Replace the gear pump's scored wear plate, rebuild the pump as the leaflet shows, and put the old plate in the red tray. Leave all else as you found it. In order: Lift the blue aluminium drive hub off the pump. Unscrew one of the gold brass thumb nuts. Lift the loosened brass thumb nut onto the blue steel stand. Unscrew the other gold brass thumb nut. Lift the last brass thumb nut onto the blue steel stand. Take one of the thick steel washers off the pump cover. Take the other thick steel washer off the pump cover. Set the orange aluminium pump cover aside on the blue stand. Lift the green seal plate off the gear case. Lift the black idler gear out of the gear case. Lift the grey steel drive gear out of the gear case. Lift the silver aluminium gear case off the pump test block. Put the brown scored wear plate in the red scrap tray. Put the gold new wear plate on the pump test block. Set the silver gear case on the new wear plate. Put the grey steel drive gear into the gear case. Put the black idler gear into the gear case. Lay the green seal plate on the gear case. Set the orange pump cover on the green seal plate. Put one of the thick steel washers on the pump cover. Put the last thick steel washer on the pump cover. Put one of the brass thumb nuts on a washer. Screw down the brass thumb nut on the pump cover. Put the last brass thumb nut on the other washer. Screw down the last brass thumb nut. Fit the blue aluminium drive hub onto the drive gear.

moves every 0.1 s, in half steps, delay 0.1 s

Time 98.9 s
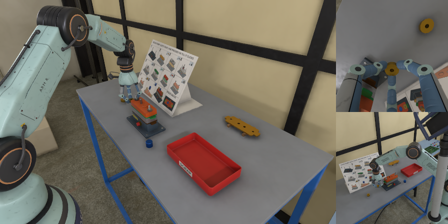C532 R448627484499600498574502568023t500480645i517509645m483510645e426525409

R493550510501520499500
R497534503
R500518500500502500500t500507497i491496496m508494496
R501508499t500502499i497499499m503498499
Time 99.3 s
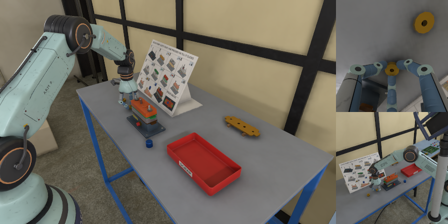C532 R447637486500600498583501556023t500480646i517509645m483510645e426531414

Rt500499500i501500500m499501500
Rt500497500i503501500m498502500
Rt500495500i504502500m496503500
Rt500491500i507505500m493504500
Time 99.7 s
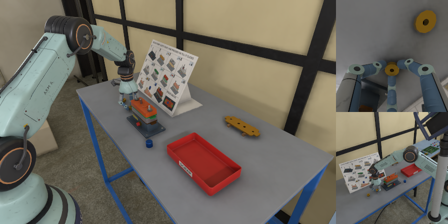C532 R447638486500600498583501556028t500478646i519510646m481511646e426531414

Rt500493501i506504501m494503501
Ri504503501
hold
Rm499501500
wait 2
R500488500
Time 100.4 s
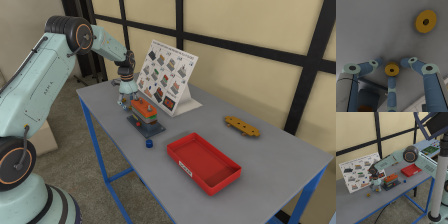C532 R447638486500600498583501556043t500470647i525514647m474515646e426531414

R500474500
R500468500
R500472500
R500484500
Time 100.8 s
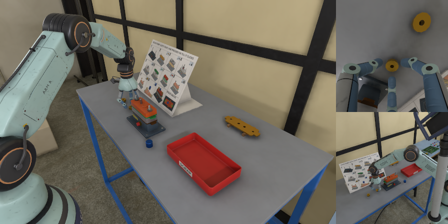C532 R447633486500600498583501556043t500470647i525514647m474515646e426529413

R500494500
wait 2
Ri501501500
Rt500492502i507504502m494504502
Rt500476505i521513505m479512505
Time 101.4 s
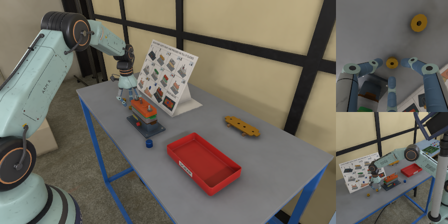C532 R447631486500600498583501556044t500470647i526515647m474515646e426529413

Rt500459503i536521503m465520503
Rt500460498i538522498m462522498
Rt500471495
hold
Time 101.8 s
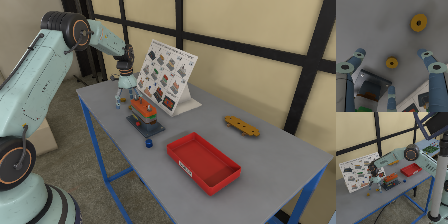C532 R447631486500600498583501556137t500423648i566538649m434538649e426529413

hold
Ri502501499m498501499
hold
R500498500t500506500i496497499m505497499
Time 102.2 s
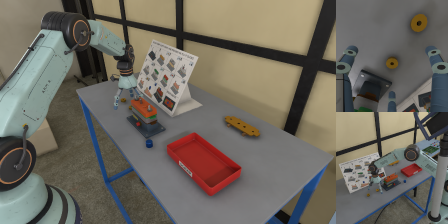C532 R447631486500600498583501556142t500418647i571541647m429541647e426529413

R500492497t500513500i490494500m510494500
R501484496t500512500m510494500
R503478494t500509500i491495500m509494500
R504474493t500506500i491495500m509495500
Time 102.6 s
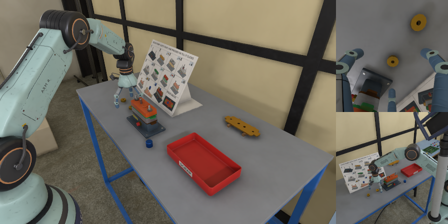C532 R447629485500600498583501556124t500430647i561535647m439535647e425527412

R504474493500498500500t500505500i491495500m509495500
R504476493t500505500i491495500m510495500
R503476494t500506500i491495500m510495500
R503474494t500507500i491495500m509494500
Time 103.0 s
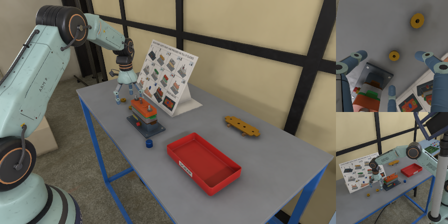C532 R448623484500600498582501557100t500438647i549528647m452528647e425524409

R504474493500498500500t500508500i491495500m510494500
R504476493t500508500i490495498m510494496
R504474493t500508500i490494494m510494492
R504476493t500508499i490494490m511494487
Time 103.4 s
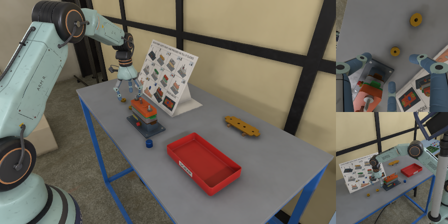C532 R449617482500600498582501557075t500448647i537522645m465520643e425521406

R504476493t500509498i489493487m510494489
R504476490500498500500t500512493i490494491m510495493
R505476489t500512490i491495495m508496497
R507478487t500512488i497499499m505497499
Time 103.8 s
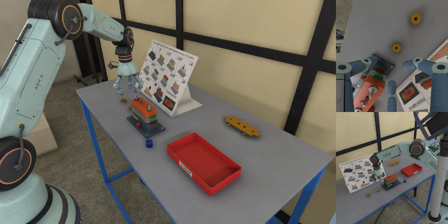C532 R450612480500600499581501558046t500462641i525514633m477514633e425518404

R508480486500498500500t500511492i496498500m503498500
R510484484t500508496
R511488480500498500500t500506499
R512490479500496500500t500495503i498499499m502499499
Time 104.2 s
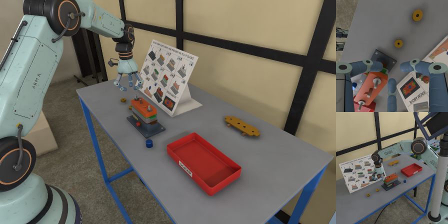C532 R452608477500600499581501559034t500473633i521512633m479512633e425515400

R512494479t500496501i495497497m505497497
R512496479500498500500t500503499i500499500m499500500
R514496477500498500500i501500501m498501501
R512496476500496500500
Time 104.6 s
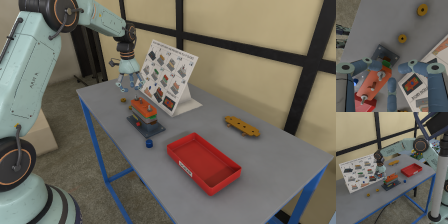C532 R455607472500600499579501561031t500474633i520511632m480511632e426512397

R512496476
R512500476500496500500
R512504479
R512506479500498500500
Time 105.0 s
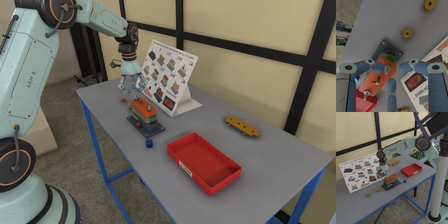C532 R457607467500600500578500563032t500476633i521511633m479512632e427509393

R511512480500498500500
R510520484500498500500
R505532491
R503538497
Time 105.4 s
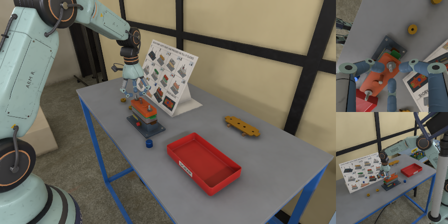C532 R459610463500600500577500564032t500476633i521511633m479512632e427509392

R500532500
R500520500
R500510500
hold
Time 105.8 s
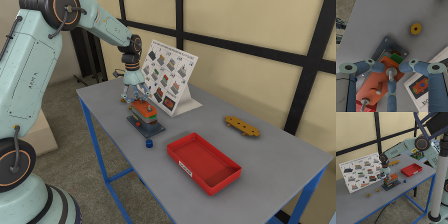C532 R459616463500600500577500564031t500476632i521511633m479512632e429511394

hold
Rt500504501i495498500m504498501
hold
Ri495498500
Rt500503500i499500499m504497500
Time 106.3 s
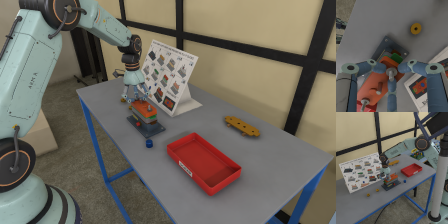C532 R459616463500600500577500564024t500480632i518510634m483510632e429511394

Rt500503500i500500499m504497500
Rt500503500m504498500
R500502500t500503501m499501501
Rt500500499i497498498m501499499
Rt500501498i493496496m504497497
Rt500503497i490495494m508495495
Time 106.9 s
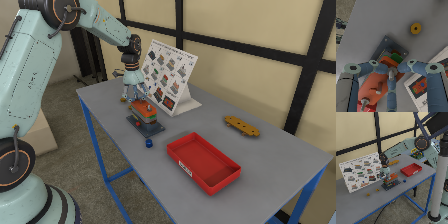C532 R459616463500600499577500564020t500483632i518510633m486508632e429511394

Ri492496496m507497496
Rt500502499i494498497m505498498
Rt500503498i493497496m505498497
Rt500504498i492497495m506497496
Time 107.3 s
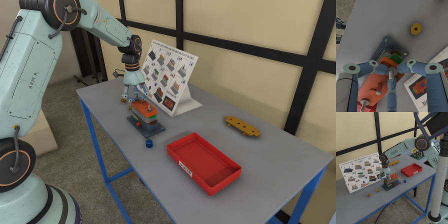C532 R459616463500600500577500564019t500483631i518509632m487507631e429511394

hold
Ri491496495m507496496
R500500500
R500498500
hold
R500494500
R500488500
R500478500t500506498i493496496m508496495
R497470500
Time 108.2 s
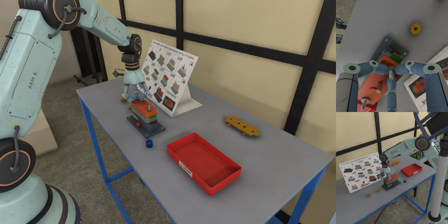C532 R459615463500600500577500564016t500483631i514508631m487507632e428510394

R499468501
R500474500
R500486500
hold
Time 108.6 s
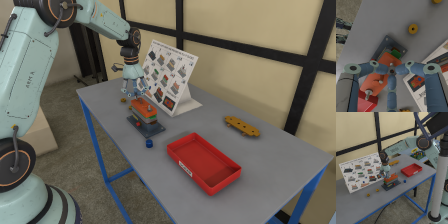C532 R459608463500600500577500564016t500483632i514508631m487507632e427508391

hold
hold
R497492494
R491488483
R477496461
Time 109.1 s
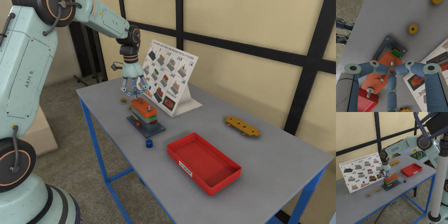C532 R458607462500600500577500564016t500483632i514508631m487507632e426507390

R465514438
R460534429500500503500
R460554429
R468576444t500506496m507495496
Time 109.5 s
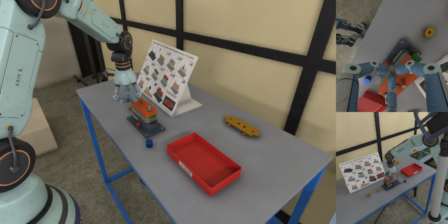C532 R450614447499600500577501564016t500483632i514508631m487507632e423501382

R477590461
R484592471
R487588476
R493572485i495495497m507495495
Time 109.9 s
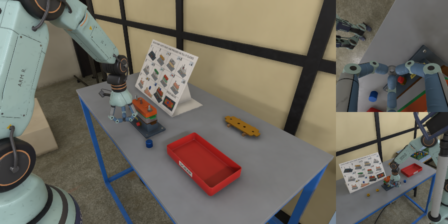C532 R446633440499600499577502564015t500483632i514508631m487507632e426505387

R496554493
R497536497
R500520500t500504497i496497497m505496496
R500508500t500502499i498499499m502499499
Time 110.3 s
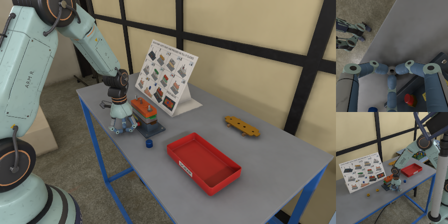C532 R445641439499600499577502564016t500483632i515508632m488507632e428508391

Rt500499500i501501500m499501500
Rt500497500i503502500m497502500
Rt500494500i505503500m495503500
Rt500490501i509506501m489506501
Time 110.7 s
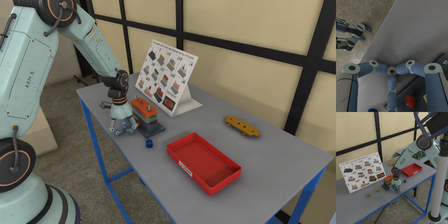C532 R445642439499600500577501564021t500480632i517509631m486509632e428509391

Rt500493501i506504501
Rt500495501i503502501m491505501
Rt500497500m494503500
hold
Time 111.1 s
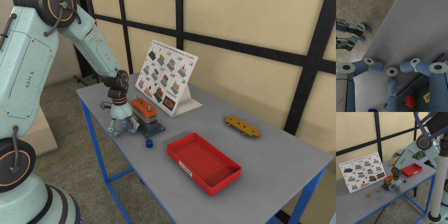C532 R445642439499600500577501564037t500473633i523513632m476514632e428508391

Rt500499500m497501501
Rt500501500m499501501
Rt500502500m500500501
hold
Ri500501500m501500501
Rt500499500i502501500m499500501
hold
Rm499500501
Rm500500501
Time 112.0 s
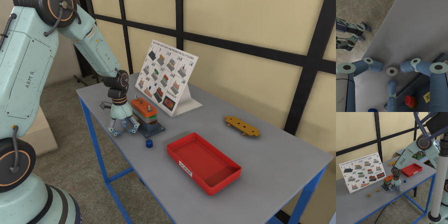C532 R445641439499600500577501564040t500472632i524514633m475514632e428508391

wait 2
R500488500
R500472500t500504500i496498500m504498501
R506448500t500502500i497499499m503498499
R511430500t500504498i494497497m506497496
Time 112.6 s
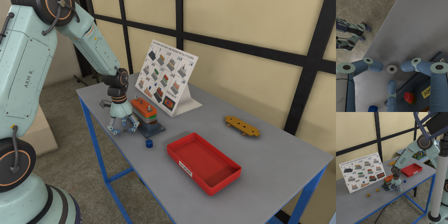C532 R445639439499600500577501564039t500473632i524513633m475514633e427507390

R523414500500504500500t500500499i499499500m502499499
R534404499500508500500t500502499i496498499m504498498
R551408499500510500500t500499501i500500501m500500501
R565420499499514499500t500502500i496498499m503498499
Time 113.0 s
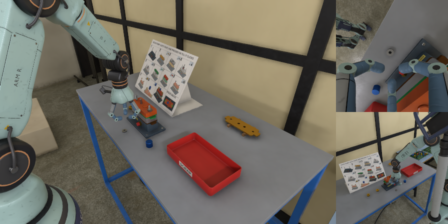C532 R452618439499600500579501561029t500476631i519511631m480511631e424499377

R583442500499518499500t500500501i502501501m499501501
R593460501499518499500m499501502
R581492500499516499500m498501502
R564518500499512499500
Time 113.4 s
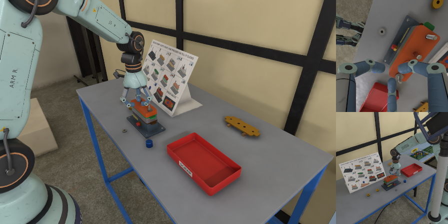C532 R469607439499600500586501551030t500476632i520511632m480512632e429501377

R534536499499506499500
R510542501
R500534500
R500520500
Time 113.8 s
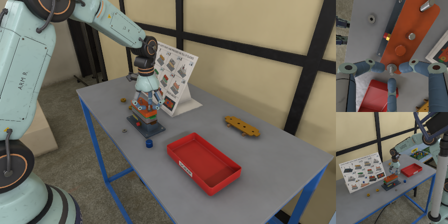C532 R475614439499600499588501547031t500476632i521512632m480512633e433504381

R500510500
hold
Ri500500501
Rt500505501i496498501m505497500
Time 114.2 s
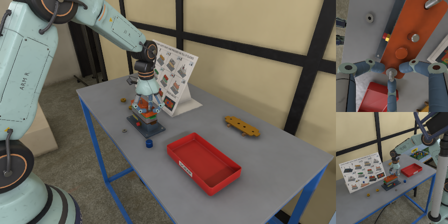C532 R475616439500600499588501547031t500476632i521512632m480512633e433505381

hold
hold
Rt500503500i496498500m500500499
Rt500503500i496498500
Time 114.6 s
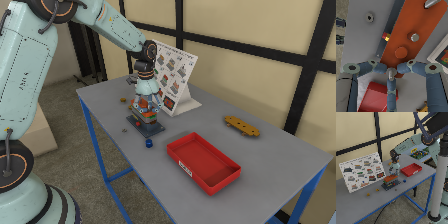C532 R476616439500600499588500547023t500481633i517510632m482510634e433504381

Rt500503500i496497500
R500502500t500498500i496497500
Rt500500499i498499499m505498498
Rt500503498i496497497m508496496
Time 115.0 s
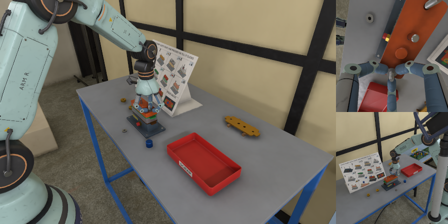C532 R475616439500600499588500547021t500482632i513508632m481510633e433504381

Rt500506497i494497495m510495494
hold
Ri493497495
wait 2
R500494500
R500486500
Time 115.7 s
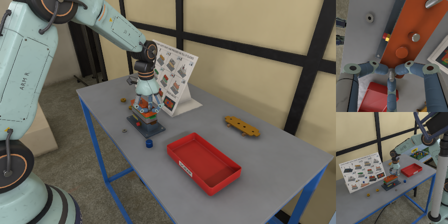C532 R475616439500600499588501547018t500483632i513508632m483509632e433504381

R500472500t500505497i493495495m506497497
R500464500t500503498i495497497m504498499
R500466500
R500478500
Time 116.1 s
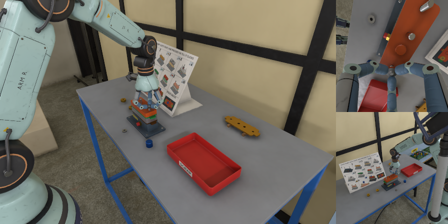C532 R475610439500600499588500547016t500484632i513508632m486508631e431502379

R500490500
hold
R500500500
hold
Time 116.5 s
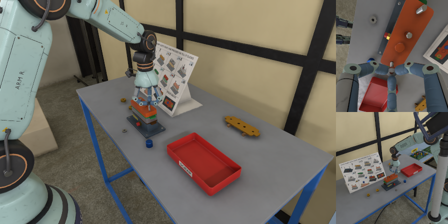C532 R475608439500600499588500547016t500484632i513508632m486508631e431502378

R500500497
R498492493
R495488482i495497498m504497497
R485496452
R476512424499502499500
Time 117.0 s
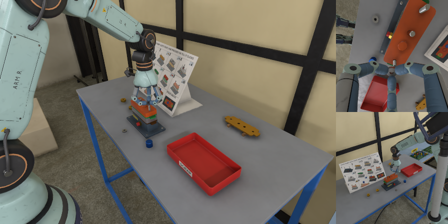C532 R475606436500600499588500547016t500484632i513508632m486508631e430501376

R474534414
R474556417499500499500t500504498i495497496m505496496
R479574427t500505498i494496496
R482584435497500497500i493496495m506495495
